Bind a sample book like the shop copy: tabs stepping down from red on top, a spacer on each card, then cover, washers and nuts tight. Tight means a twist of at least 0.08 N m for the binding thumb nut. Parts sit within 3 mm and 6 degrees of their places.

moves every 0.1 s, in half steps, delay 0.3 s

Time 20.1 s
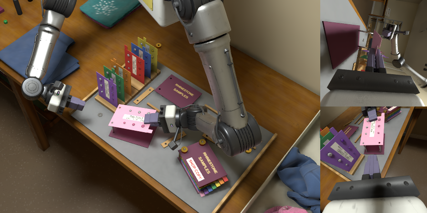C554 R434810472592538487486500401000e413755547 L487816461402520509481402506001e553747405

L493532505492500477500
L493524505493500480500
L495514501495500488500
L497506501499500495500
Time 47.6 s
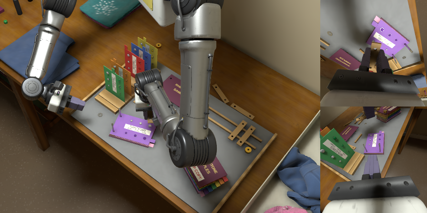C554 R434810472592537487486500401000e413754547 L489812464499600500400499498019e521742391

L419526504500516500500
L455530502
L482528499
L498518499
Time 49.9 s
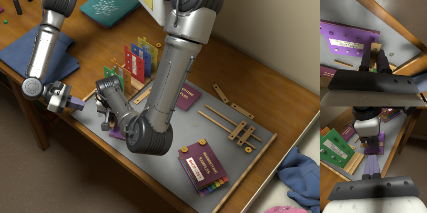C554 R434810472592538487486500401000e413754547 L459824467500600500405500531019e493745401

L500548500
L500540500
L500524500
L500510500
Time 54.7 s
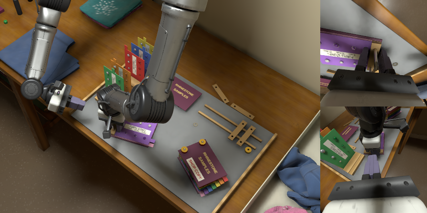C554 R434810472592538487486500401000e413737534 L459836467499600500405500531029e495734420

R510500494500506500500 L509500489500506500500 B502488512
R509500496500504500500 L508500493 B502490510
R505500496 L506500494500502500500 B502492508
R503500495500502500500 L504500493500502500500 B501494506
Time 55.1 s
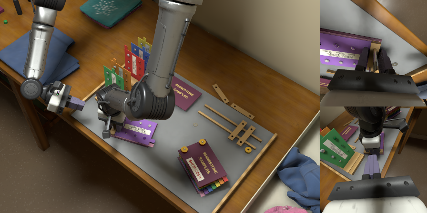C554 R434810472592538487486500401000e409738536 L459836467499600500405500531029e496733422

R504500498500502500500 L505500496
hold
hold
hold
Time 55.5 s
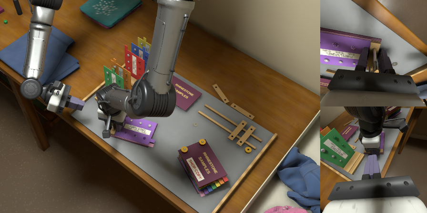C554 R434810472592538487486500401000e406738537 L459836467499600500405500531029e496732423

hold
hold
hold
L500482500
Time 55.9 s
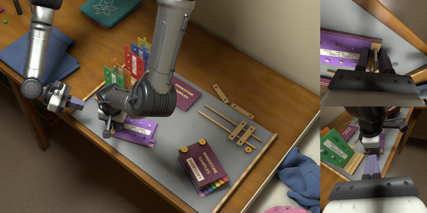C554 R434810472592538487486500401000e406738537 L459836467500600500405500531029e496732423

L501458503
L504426514498492499500
L509404528496484500500
L517392551493468500500
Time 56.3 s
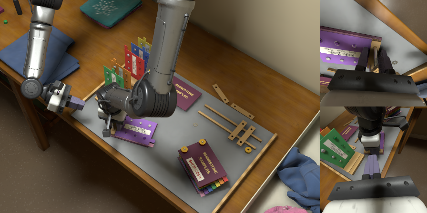C554 R434810472592538487486500401000e406738537 L459833467500600500405500531029e496732422

L519392567491454499495
L526400580489446498500
L529408586487444499500
L533416595487444499505e506544566
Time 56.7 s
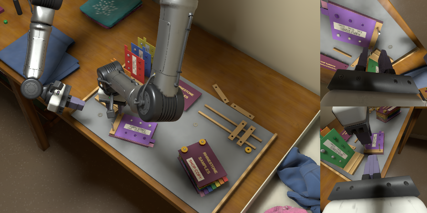C554 R434810472592538487486500401000e406738537 L462813475500600496401500514029e501728417

L537422604487444499500
L537438612487442499500
L538456619487440499500
L534476621487440499500
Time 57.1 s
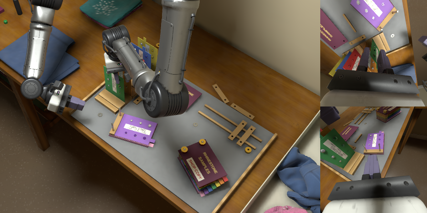C554 R434810472592538487486500401000e406738537 L468794493503599488403500475024e504735426

L530492619487444499500
L526506607489456498500
L520516590494470499500
L513516561497484501500
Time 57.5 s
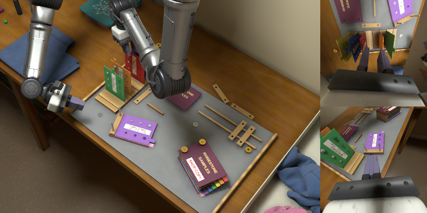C554 R434810472592538487486500401000e406738537 L476786518511598481423496436024e507746451

L507512539
L503508518
hold
L500500500
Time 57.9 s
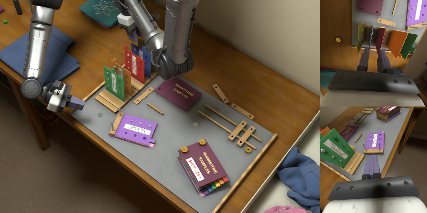C554 R434810472592538487486500401000e406738537 L480788535515597479437493423024e511749471

hold
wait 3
L503510499500498500500
L504522498
L506538497501498498500e501500494
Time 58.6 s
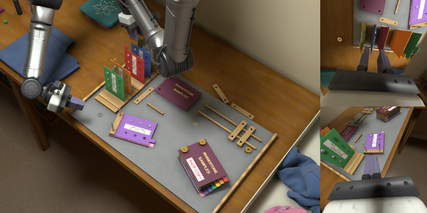C554 R434810472592538487486500401000e406738537 L480789536515597480436493423024e511749474

L506552494501498498500e501500491
L508564491500498500500
L509566489500498500476
L508550491
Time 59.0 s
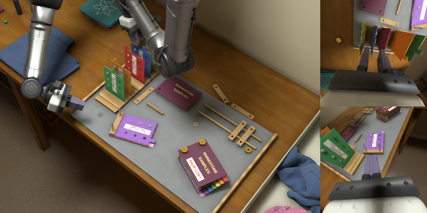C554 R434810472592538487486500401000e406738537 L481794536515597480437494422024e511749473

L504532493
hold
L501504498
hold
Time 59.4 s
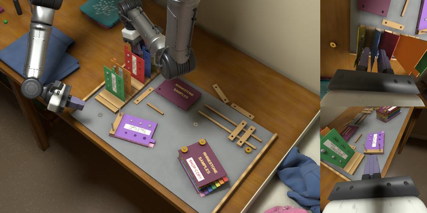C554 R434810472592538487486500401000e406738538 L482806534516597480438494421024e512749472

hold
hold
hold
hold
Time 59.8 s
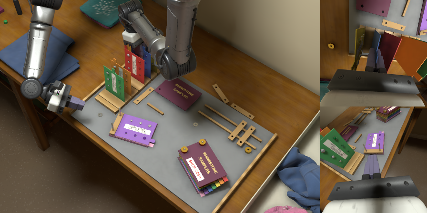C554 R434810472592538487486500401000e406738538 L482808533516597480438494422001e513749472

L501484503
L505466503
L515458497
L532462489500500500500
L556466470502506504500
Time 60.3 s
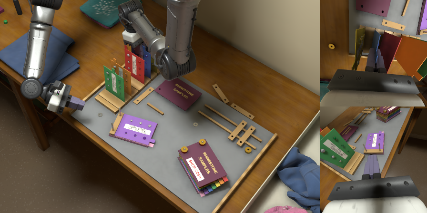C554 R434810472592538487486500401000e406739538 L483807534516597480437494422001e513749472

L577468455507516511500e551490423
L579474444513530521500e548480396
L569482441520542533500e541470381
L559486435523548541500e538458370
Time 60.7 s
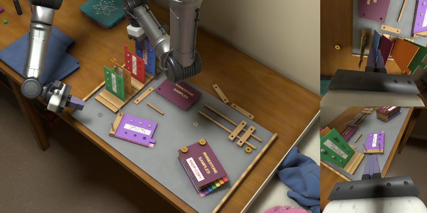C554 R434810472592538487486500401000e406738538 L489799531514597480437494423002e518749467

L551488428522546545500e544444368
L536492417519540550500e573424374
L522496406516536556500e598406386
L505502396509530561500e601400406
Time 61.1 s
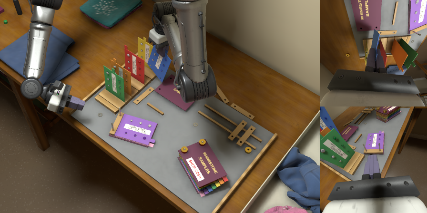C554 R434810472592538487486500401000e406738538 L504794518488599493420486442001e528743442

L487510391502526564500e581410431
L471518395492520565500e548438456
L459526400484514564500e515472478
L449532408476510565500e490502494
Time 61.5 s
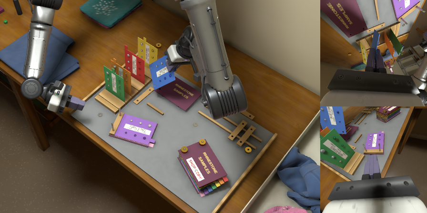C554 R434810472592538487486500401000e406738537 L509793499451586511418458461001e545725419

L446534413470510564500e475522507
L445538427466508559500e465536521
L448544438463506552500e458548533
L455550453470504540500
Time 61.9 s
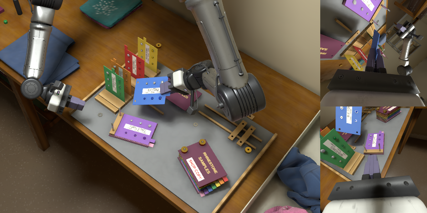C554 R434810472592538487486500401000e406738538 L501798478418557512442422477001e550717413

L465554468479502525500
L481544485489502512500
L491532495495500504500
L499516497
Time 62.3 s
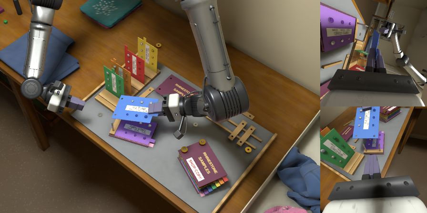C554 R434810472592538487486500401000e406738537 L490808464403524508476403500001e542726418

L500506500
hold
hold
hold
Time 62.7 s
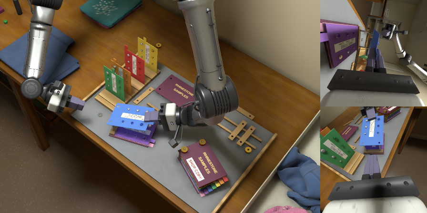C554 R434810472592538487486500401000e406738537 L487815462402519507481402506001e538732424

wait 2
L503498499
L504498500
L504498500500502500500
L504498500
hold
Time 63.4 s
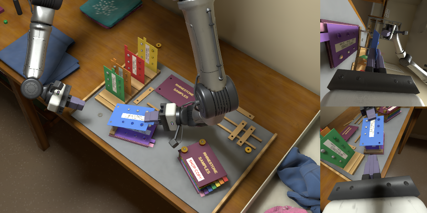C554 R434810472592538487486500401000e406738537 L488815462402519507481402506001e538731424

hold
hold
hold
hold
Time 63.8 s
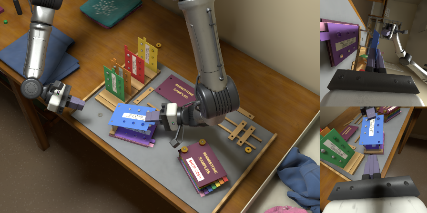C554 R434810472592538487486500401000e406738537 L488814462402520508481402506001e538731423

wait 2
L498502499
L498508499
L498516499
L499520502499500497500
L496526502494502487500
L491528504492502477500
L492524502492500477500
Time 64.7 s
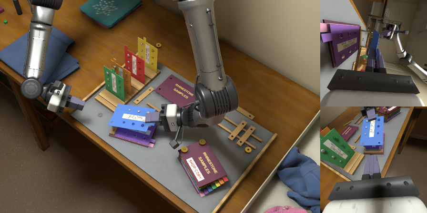C554 R434810472592538487486500401000e406738537 L488816462402519508481402506001e538732425

L495516501494500483500
L497508501
L498502499499500497500
hold
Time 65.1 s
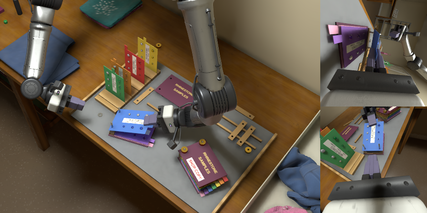C554 R434810472592538487486500401000e406738537 L487821462405532507469405510001e537732425

hold
L500500500500500500540
L500500500500500500540
L500500500500500500540
L500500500500500500540
L500500500500500500540
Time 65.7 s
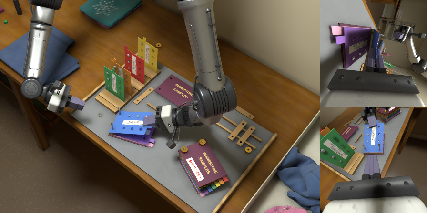C554 R434810472592538487486500401000e406738537 L487822462407536507465407512001e537732424

L500500500500500500540
L500500500500500500537
hold
hold
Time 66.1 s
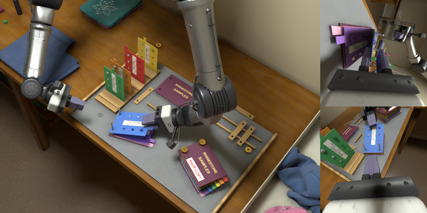C554 R434810472592538487486500401000e406738537 L487822462407536507465407512024e537732424

hold
hold
hold
hold
